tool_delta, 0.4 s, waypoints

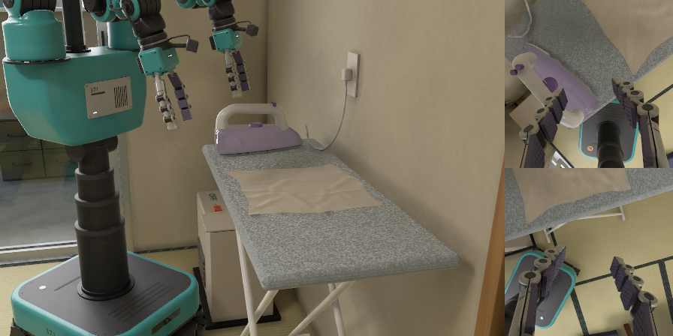R -164 263 1130, 27 96 0, -28 8 -96, 67. L -32 243 1402, 24 97 0, -27 7 -96, 67. Camera 1213, 0 32 95, 100 0 0

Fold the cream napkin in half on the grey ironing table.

R597526500513530468478 L503577480511527468477
